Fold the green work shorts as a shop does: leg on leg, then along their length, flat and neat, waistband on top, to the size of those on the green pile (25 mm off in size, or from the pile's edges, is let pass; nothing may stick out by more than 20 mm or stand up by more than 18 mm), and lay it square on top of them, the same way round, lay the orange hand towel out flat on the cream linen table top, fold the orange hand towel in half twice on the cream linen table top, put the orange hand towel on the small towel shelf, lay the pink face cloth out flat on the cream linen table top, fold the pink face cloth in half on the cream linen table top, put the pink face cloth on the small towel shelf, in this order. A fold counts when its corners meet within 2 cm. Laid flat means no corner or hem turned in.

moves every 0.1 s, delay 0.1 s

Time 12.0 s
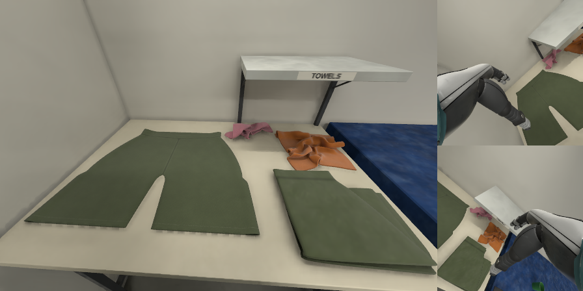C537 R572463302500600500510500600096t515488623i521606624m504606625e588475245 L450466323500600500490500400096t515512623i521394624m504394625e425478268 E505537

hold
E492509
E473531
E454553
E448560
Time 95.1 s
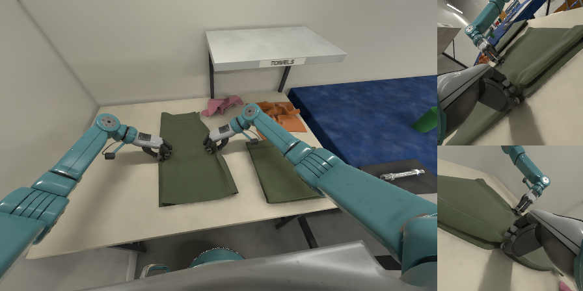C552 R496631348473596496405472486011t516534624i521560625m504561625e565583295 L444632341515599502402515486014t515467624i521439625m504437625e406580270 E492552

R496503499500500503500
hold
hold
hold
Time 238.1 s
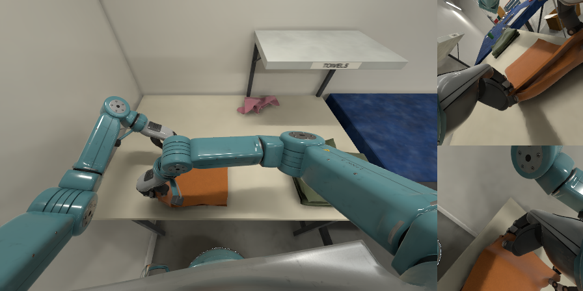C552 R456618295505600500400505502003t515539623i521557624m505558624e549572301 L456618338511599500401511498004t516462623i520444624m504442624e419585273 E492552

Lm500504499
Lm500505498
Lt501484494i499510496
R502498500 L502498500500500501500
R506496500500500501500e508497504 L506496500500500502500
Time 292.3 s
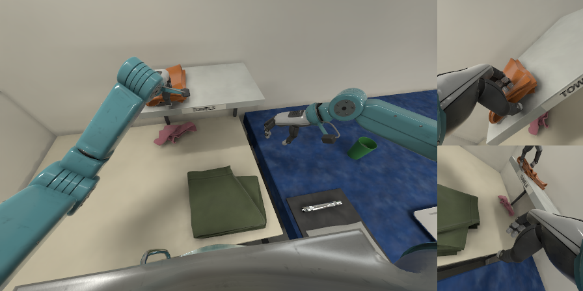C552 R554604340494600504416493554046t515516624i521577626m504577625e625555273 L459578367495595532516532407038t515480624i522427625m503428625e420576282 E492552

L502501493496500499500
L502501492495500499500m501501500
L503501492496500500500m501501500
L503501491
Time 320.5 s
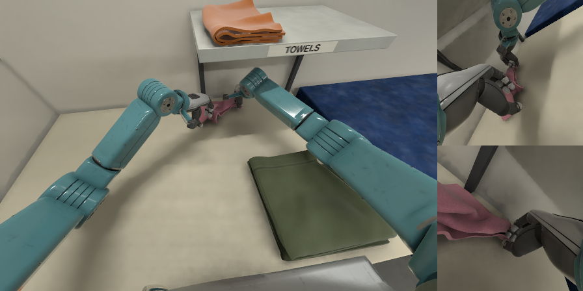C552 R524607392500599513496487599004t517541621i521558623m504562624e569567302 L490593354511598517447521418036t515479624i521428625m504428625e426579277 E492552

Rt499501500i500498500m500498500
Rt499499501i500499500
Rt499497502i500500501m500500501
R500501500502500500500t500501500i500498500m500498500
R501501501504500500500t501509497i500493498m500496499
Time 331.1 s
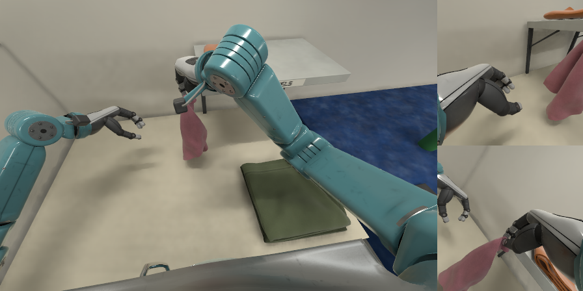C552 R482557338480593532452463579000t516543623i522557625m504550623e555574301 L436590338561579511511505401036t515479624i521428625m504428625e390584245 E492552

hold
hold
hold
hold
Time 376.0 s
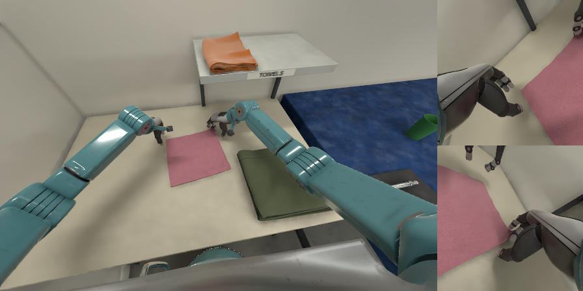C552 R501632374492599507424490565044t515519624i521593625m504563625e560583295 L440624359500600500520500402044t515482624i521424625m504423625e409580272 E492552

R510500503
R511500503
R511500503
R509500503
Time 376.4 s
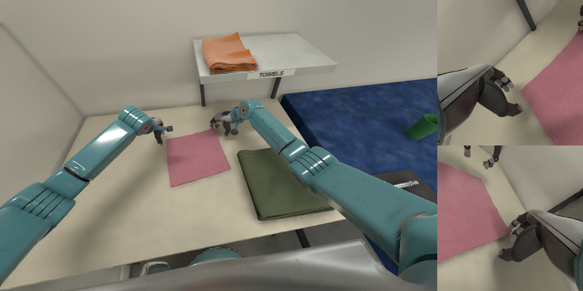C552 R505632376492599507424490565044t515519624i521593625m504563625e561583295 L440624359500600500520500402044t515482624i521424625m504423625e409580272 E492552

R506498503501504501500
R503495503501508501500
R501492503501509501500
R500489503501509501500
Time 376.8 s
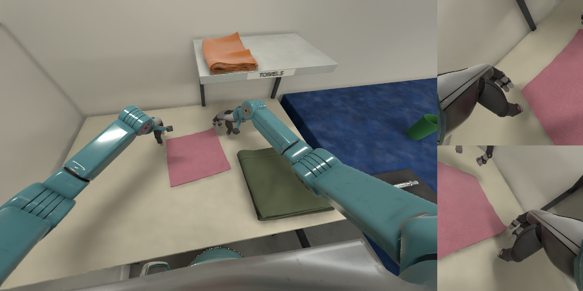C552 R507630377492599508430488570044t515519624i521593625m504563625e563584295 L440624359500600500520500402044t515482624i521424625m504423625e409580272 E492552

R500490502501507501500
R500492501501505501500
hold
R500498500500501500500
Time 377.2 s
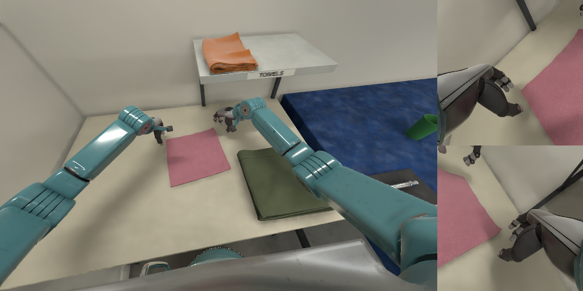C552 R508627378491599511437486576044t515519624i521593625m504563625e564585294 L440624359500600500520500402044t515482624i521424625m504423625e409580272 E492552

hold
hold
R498501500501502500500t500498500i500483500m500512500 L501500501
R495502499501504500500 L503500502500499500500
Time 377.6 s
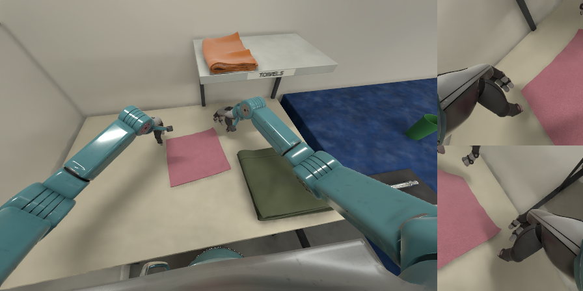C552 R508626378491599511437486577044t515519624i521593625m504564625e564585294 L440624359500600500520500402044t515482624i521424625m504423625e409580272 E492552

R490503497500507501500m500511500 L505501503500497500500e504498505
R487503497501510501500 L506502504500497500500
R486504496501511500500 L507502506500497500500
R486503496501511500500 L508502506500496500500
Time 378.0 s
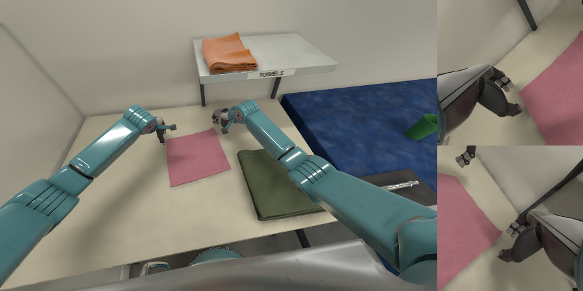C552 R503627377492599513447485583044t515517624i521577625m504576625e561587292 L443624361500600500523500403044t515482624i521424625m504423625e410580273 E492552

R486504496501511501500 L507502505500496500500
R487504497501510501500 L507502504500496500500
R489503497501508500500 L505502504
R493502498501506500500 L504501503500498500500
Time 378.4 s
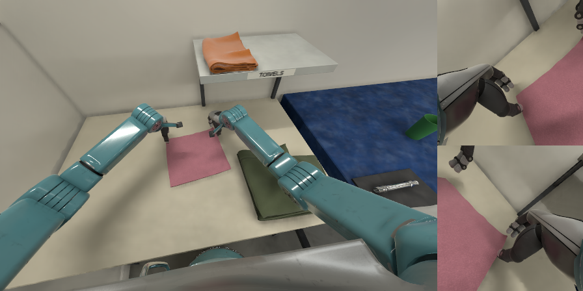C552 R498629376493599515460483590044t515517624i521577625m504576625e555589289 L446625363500600500529500404044t515482624i521424625m504423625e415580276 E492552

R497501499
hold
hold
R499501501499500499500
R499503501498500499500
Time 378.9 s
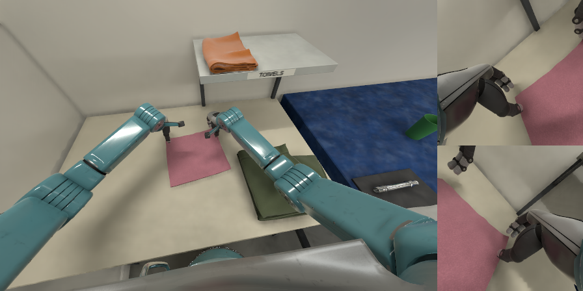C552 R496629375493598516464483592044t515517624i521577625m504576625e552590288 L446625363500600500530500405044t515482624i521424625m504423625e416580276 E492552

R499504502496500499500
R499506502495500498500
R499506503494500497500
R499507502494500497500
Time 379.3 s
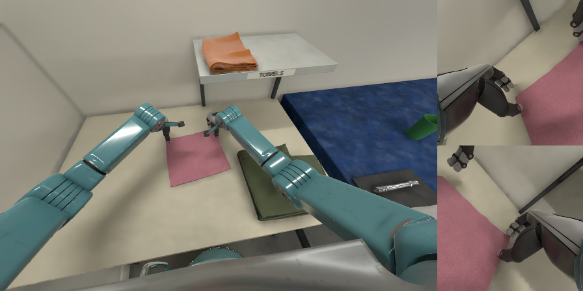C552 R496631376496599511464488592044t515517624i521577625m504576625e550588290 L446625363500600500530500405044t515482624i521424625m504423625e416580276 E492552

R498507502494500498500
R499507502494500498500e494486511
R499504502495500498500e497487510
R500502502e499491507
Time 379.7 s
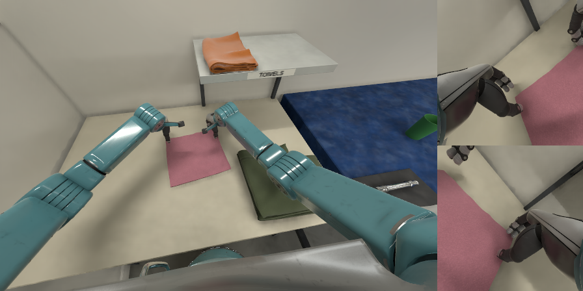C552 R495634376499600502463498593044t515517624i521577625m504576625e547583294 L446625363500600500530500405044t515482624i521424625m504423625e416580276 E492552

R500501501
R500501500499500500500
hold
R500500500500500500500
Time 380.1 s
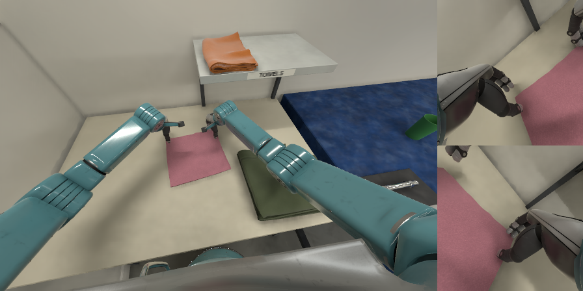C552 R495635377500600499463501593044t515517624i521576625m504576625e546580296 L446625363500600500530500405044t515482624i521424625m504423625e416580276 E492552

Rt499500500
hold
hold
R500499500
R500496500
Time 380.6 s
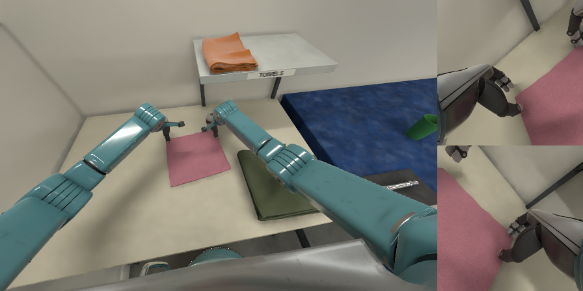C552 R495635377500600499463501593044t515517624i521576625m504576625e546580296 L446625363500600500530500405044t515482624i521424625m504423625e416580276 E492552

R500492500
R500490500
R500492500503502501500
R499493501506503502500
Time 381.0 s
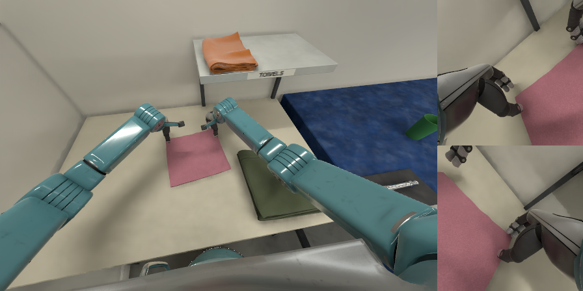C552 R496632377500600499463501593044t515517624i521576625m504576625e547580296 L446625363500600500530500405044t515482624i521424625m504423625e416580276 E492552

R497495501508504503500
R495495502508504503500
R495498501506503502500
R496498501504501501500
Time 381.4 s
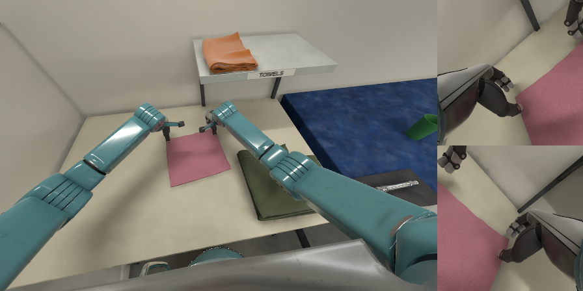C552 R494629378497599511469489594044t515517624i521576625m504576625e549584293 L446625363500600500530500405044t515482624i521424625m504423625e416580276 E492552

hold
hold
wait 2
R500500500500501501500
hold
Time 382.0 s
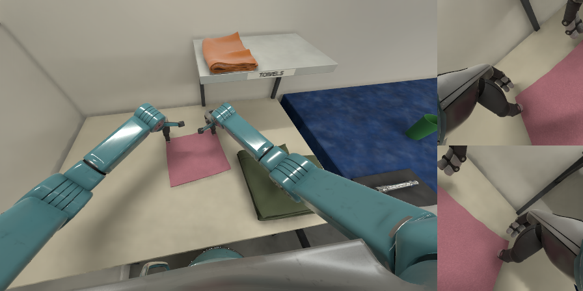C552 R493629378496599513470486594044t515517624i521576625m504576625e549585292 L446625363500600500530500405044t515482624i521424625m504423625e416580276 E492552

R499500500500500500500
hold
hold
hold
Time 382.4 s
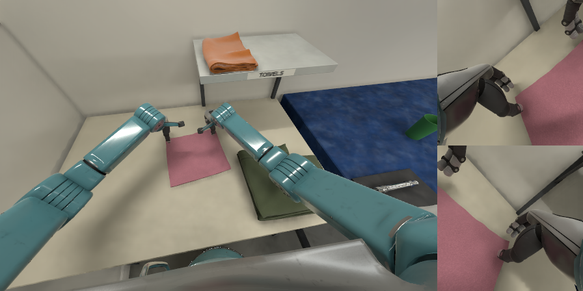C552 R493629378496599513470486594044t515517624i521576625m504576625e549585292 L446625363500600500530500405044t515482624i521424625m504423625e416580276 E492552

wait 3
R500501501499500500500 L500503501500501500500
R499502501498499499500 L501505501
R498503502496498499500 L501508501499502500500
R498505502495498498500e496488509 L501511502498503500500
R498506502495498498500e495486511 L500513502498503499500
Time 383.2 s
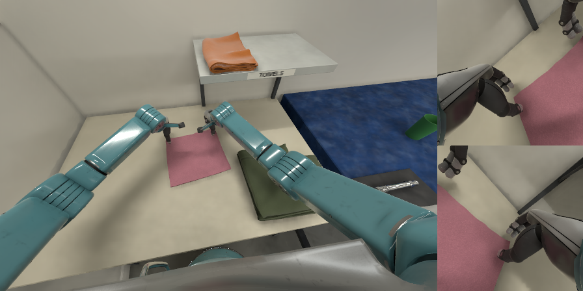C552 R493630378497599510469490594044t515517624i521576625m504576625e547583293 L447627364500600499529499404044t515482624i521424625m504423625e417580276 E492552

R499507502494498498500e494485510 L500513501498502499500
R499508501494498498500e491485509 L500512500
R500509501494499498500e490485507 L500512500500501500500
R500508501496499498500e491488506 L500509500
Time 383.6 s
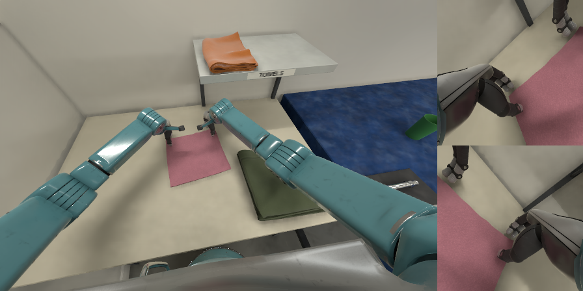C552 R492633379500600501466498594044t515517624i521576625m504576625e545577298 L447633364501600497526496403044t515482624i521424625m504423625e419580277 E492552

R500505501497499499500e494491504 L500507500
R500503500e497495502
Rt501500500
hold
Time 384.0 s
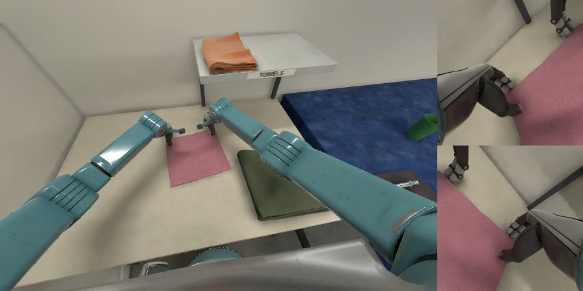C552 R492635379501600497465504593044t515517624i521576625m504576625e542573300 L447635364501600497525497403044t515483624i521424625m504423625e419581277 E492552

Lt501500500
Rt501503500i500498500m500498500 Lt501496500i500502500m500502500
R501501498t500505500i500496500m500496500 L501501498t501494500i500504500m500504500
R501502497i500495500 L501501497i500504500m500504500
R501502497t500501500i500499500m500499500 Lt501499500i500499500m500499500
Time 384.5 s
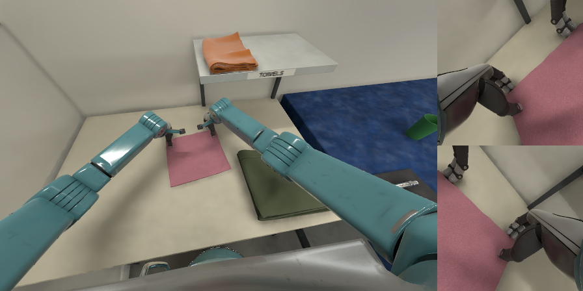C552 R493635378501600497465504593039t515520624i521574625m504574625e542573299 L447635364501600497525497403039t515480624i521426625m504426625e419581276 E492552

Rt501507499i500497500m500499500 L500501499t501493499i500504500m500502500
Rt501513497i500492498m500496499 Lt501486497i500508499m500504499
Rt502518496i500489498m500494499 Lt502482496i500512498m500507499
Rt501516496i500490498m500494499 Lt502484496i500510498m500506499
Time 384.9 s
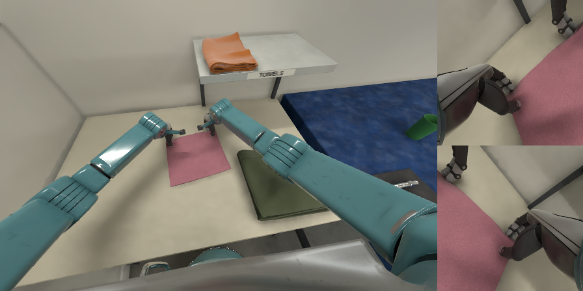C552 R493635378501600497465504593026t515528623i521568624m504571624e543574299 L447635363501600497525497403026t515471623i521432625m504429624e419582276 E492552

Rt501511498i500493499m500495500 L500501500t501490497i500507498m500505499
R501500498t500507499i499494499m500495500e506500501 L501500498t500493499i500505499m500505500
R501500497t500506499m500496500e508501501 L501500497t500495499i500505499m500504500
Rt500505499i500495499m500495499e505501501 Lt500495499i500504499
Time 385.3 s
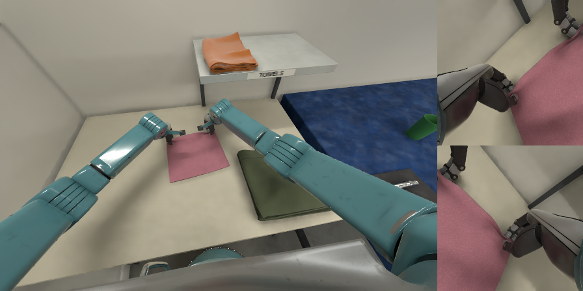C552 R493636377501600497465504594008t517539621i521561623m504566624e544575299 L447636363501600497525497403008t517460620i521440623m504435624e418582276 E492552

Rt500503500 Lt500497500i500504500m500503500
Rt499498501i500498500m500498500 Lt499501501i500501500m500501500
Rt499496502i500499501m500500501 Lt499504502i500500501
Ri500500501m500500501 Lm500501500
R501501498t499503499i500496499m500498500 L500500499t499498500i499504500m500503500
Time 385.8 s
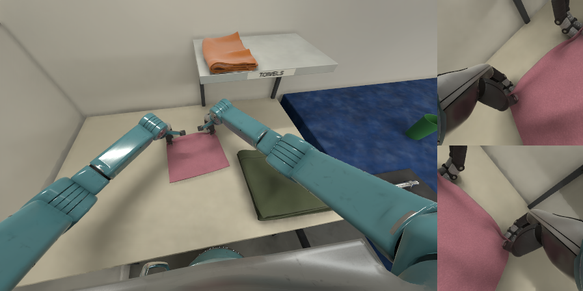C552 R493635377501600497465504594007t517539622i521560624m504562624e545575299 L447635362501600497525497403007t517461622i521440624m504437624e418582275 E492552

R502501497t500511496i500491497m500495498 L501501497t500490497i499509498m500505499
R502501497m500495498 L501501497t501489496i499509497m500505498
Li500508497m500505498
Rt500509497m500497499 Lt500492497i500507498m500504499
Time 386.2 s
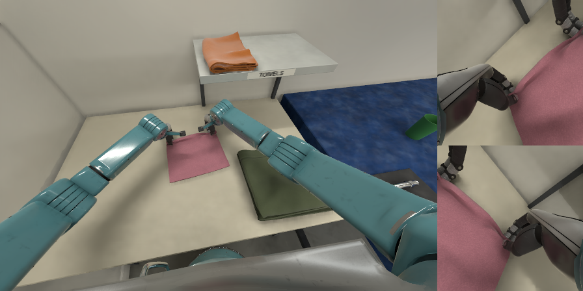C552 R493635376501600497465503593003t517541621i521558624m504559624e547576299 L448635361501600497525497403003t516460622i520442624m504440624e418583275 E492552

Ri499492497 Lt500493498i500506498
Rm500497499 Lm500503499
R500501499t500509497i499491497m500496499 L500501499t501489496i500509497m500504499
R500501498 L500501498t501488496
hold
Rt501510497i500490497 Lm501505498
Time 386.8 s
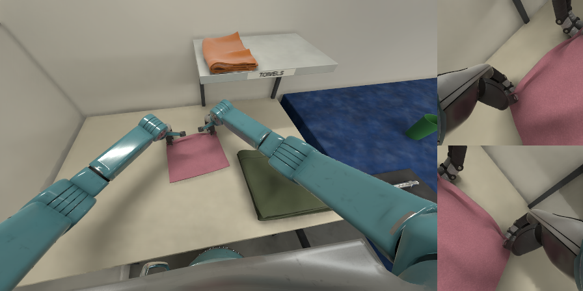C552 R493635376501600497465504594002t516541622i521559624m504558624e547576299 L448635361501600497525497403003t517459622i521442625m504441625e418583274 E492552

Li499510497
Rm501496499 Lt500488495
Rt500511496i499489497 Li499510496m500506498
R501501499m500495499 L500500499i499510496
R501498498501500500500i499489496 L501498498500499500500
R501496496501501500500t500512495i499489496m500495498 L501494497501498500500
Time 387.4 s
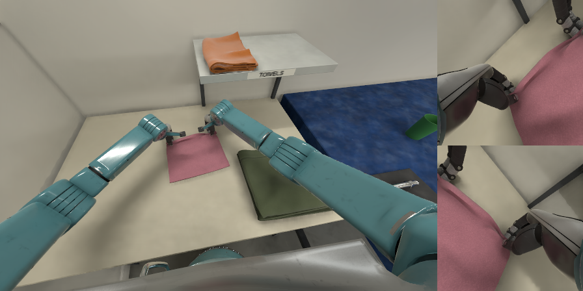C552 R494635375501600497465503594001t516541623i521558625m504558625e548576299 L448635360501600497525497403002t516459623i521442625m504441625e417583274 E492552

R501492495502501501500i499488496 L501490495502498501500
R502488494503501501500 L501488493503498501500
R503487491503501501500 L503488492504498501500
R503487489504501501500t501513495m500496498 L503487490504499501500
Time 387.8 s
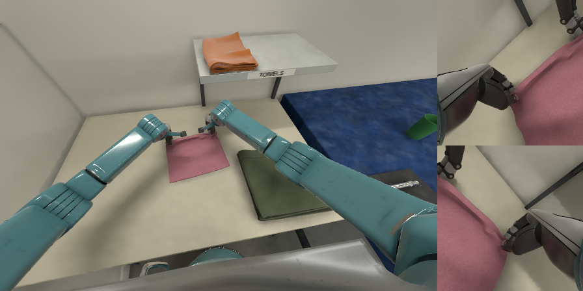C552 R494631373500600500466500594001t516541623i520558625m504557624e552579297 L448631358500600500528500404002t516459623i521442625m504441625e416584273 E492552

R504488488504500502500 L503487489503500501500
R504488488503500502500 L503488488503500501500
R505488487503500501500 L504489487504500501500
R504489486504500501500 L504490487504500501500
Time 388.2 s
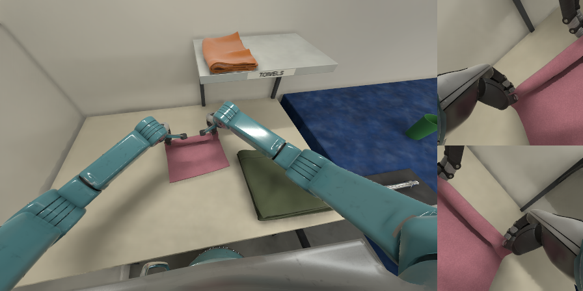C552 R496626368498600506467494594001t516541623i520558625m504556624e559584295 L449626353498600506528506404002t516459622i521442625m504441625e412585269 E492552

R504489486505500502500 L504489486505500502500
R505490486505500502500 L504490485505500502500e492501492
R505491485506500502500 L505491485506500502500
R504493484506500502500 L504493485506500502500
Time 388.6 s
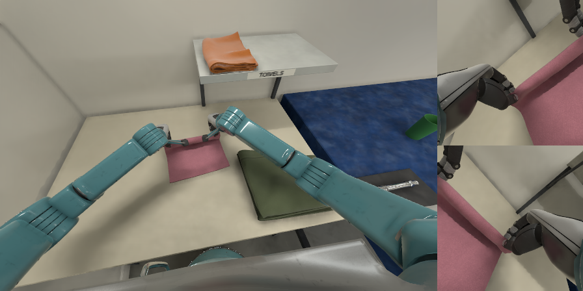C552 R498621362495599514467485593001t516541623i520558625m504556624e566588291 L451621348496599514528514405002t516459622i521442625m504441625e409587266 E492552

R505497484505500502500 L505496485506500502500
R505500484505500502500 L505500485506500502500
R505505484506500502500 L505505484506500502500
R505508485506500502500i500488495 L505508484505500502500
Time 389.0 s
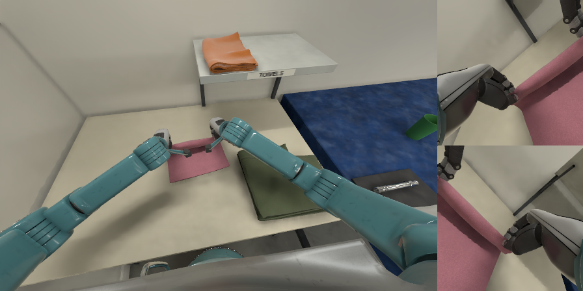C552 R499620356492597522468476592001t516541623i520558626m504556624e572592285 L453620341493597523528524407002t516459622i521442625m504441625e407589261 E492552

R504510485505500502500 L505510485505500502500
R504511486505500502500e512507485 L504511486505500502500
R504511486505500501500 L504512486505500501500
R504511487504500501500 L504511487504500501500
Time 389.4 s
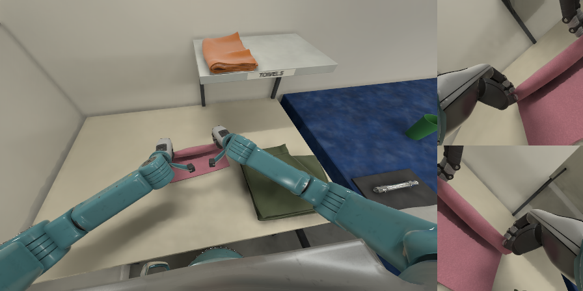C552 R501624350489595530468468589001t516542622i521558625m504556624e577596278 L455624335491595530527532409002t516459622i521442625m504441625e407593255 E492552

R504511488503500501500 L504511488503500501500
R503510490503499501500 L503510491503500501500
R502508493502499501500 L502508493
R501506496501500501500 L501506495501500501500e498501498
